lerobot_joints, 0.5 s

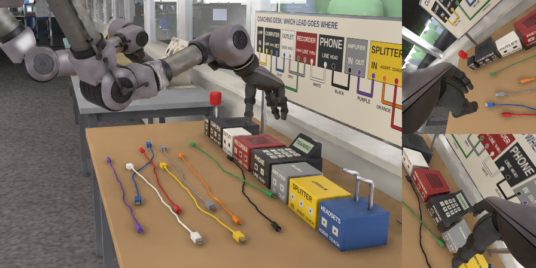R joints 23 -7 84 -18 -71 1, 607 -259 1004, -1 -18 -98, 100 -5 0, 96, tips 15 -12 123, 26 105 124, 5 106 125, -11 40 66, -27 38 60. L joints 26 -7 80 -16 -69 -1, 626 252 1005, 0 17 -98, -100 0 0, 29, tips 15 -25 124, 22 -69 126, 5 -69 125, -11 -40 66, -27 -38 60. Torso joints 603. Base. Camera -346 -1056 1291, 65 71 -26, 74 -68 0
{"right_j1.pos": 23.1, "right_j2.pos": -7.2, "right_j3.pos": 84.2, "right_j4.pos": -17.9, "right_j5.pos": -70.8, "right_j6.pos": 0.5, "right_grip.pos": 100, "right_thumb_x.pos": 15.1, "right_thumb_y.pos": -12.3, "right_thumb_z.pos": 123.0, "right_index_x.pos": 25.9, "right_index_y.pos": 105.5, "right_index_z.pos": 124.4, "right_middle_x.pos": 5.0, "right_middle_y.pos": 106.4, "right_middle_z.pos": 125.3, "right_ring_x.pos": -11.3, "right_ring_y.pos": 39.9, "right_ring_z.pos": 66.4, "right_little_x.pos": -27.0, "right_little_y.pos": 37.6, "right_little_z.pos": 59.7, "left_j1.pos": 26.0, "left_j2.pos": -7.0, "left_j3.pos": 80.0, "left_j4.pos": -16.1, "left_j5.pos": -69.1, "left_j6.pos": -1.5, "left_grip.pos": 30, "left_thumb_x.pos": 15.3, "left_thumb_y.pos": -24.9, "left_thumb_z.pos": 124.4, "left_index_x.pos": 22.4, "left_index_y.pos": -69.0, "left_index_z.pos": 125.6, "left_middle_x.pos": 5.0, "left_middle_y.pos": -68.6, "left_middle_z.pos": 125.3, "left_ring_x.pos": -11.3, "left_ring_y.pos": -39.8, "left_ring_z.pos": 66.4, "left_little_x.pos": -27.0, "left_little_y.pos": -37.7, "left_little_z.pos": 59.7, "t1.pos": 603.4, "forward.pos": 0.0, "left.pos": 0.0, "turn_left.pos": 0.0}

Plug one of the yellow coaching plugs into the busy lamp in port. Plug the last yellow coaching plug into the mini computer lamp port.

{"right_j1.pos": 23.1, "right_j2.pos": -7.2, "right_j3.pos": 84.1, "right_j4.pos": -18.0, "right_j5.pos": -70.7, "right_j6.pos": 0.6, "right_grip.pos": 100, "right_thumb_x.pos": 15.0, "right_thumb_y.pos": -12.0, "right_thumb_z.pos": 123.1, "right_index_x.pos": 25.9, "right_index_y.pos": 105.4, "right_index_z.pos": 124.4, "right_middle_x.pos": 5.0, "right_middle_y.pos": 106.3, "right_middle_z.pos": 125.3, "right_ring_x.pos": -11.1, "right_ring_y.pos": 39.4, "right_ring_z.pos": 67.2, "right_little_x.pos": -27.0, "right_little_y.pos": 37.7, "right_little_z.pos": 59.6, "left_j1.pos": 26.0, "left_j2.pos": -7.0, "left_j3.pos": 80.0, "left_j4.pos": -16.1, "left_j5.pos": -69.0, "left_j6.pos": -1.5, "left_grip.pos": 30, "left_thumb_x.pos": 15.3, "left_thumb_y.pos": -25.4, "left_thumb_z.pos": 124.0, "left_index_x.pos": 22.7, "left_index_y.pos": -68.0, "left_index_z.pos": 125.1, "left_middle_x.pos": 5.0, "left_middle_y.pos": -68.6, "left_middle_z.pos": 125.4, "left_ring_x.pos": -11.2, "left_ring_y.pos": -39.8, "left_ring_z.pos": 65.8, "left_little_x.pos": -27.0, "left_little_y.pos": -37.7, "left_little_z.pos": 59.6, "t1.pos": 603.4, "forward.pos": -98.7, "left.pos": 21.4, "turn_left.pos": -13.8}
